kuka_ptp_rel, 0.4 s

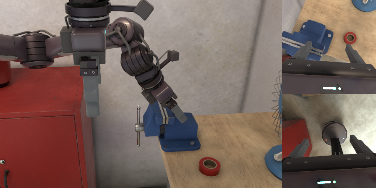R joints 135 -4 -106 78 -82 48 169, 439 77 362, 0 0 -100, 0 -100 0, 110. L joints 55 48 -42 86 -75 -47 -63, 651 334 162, 55 17 -82, 26 -96 -2, 91. Torso joints 805. Camera 469 -382 596, 10 88 -47, 99 -11 1

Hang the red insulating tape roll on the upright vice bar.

R: PTP_REL {A1 0.01, A2 -0.12, A3 -0.02, A4 -0.12, A5 -0.02, A6 0.04, A7 -0.01}
L: PTP_REL {A1 6.25, A2 -12.43, A3 -6.27, A4 -20.11, A5 11.08, A6 4.36, A7 -18.57}
L: GRIP(94.3)
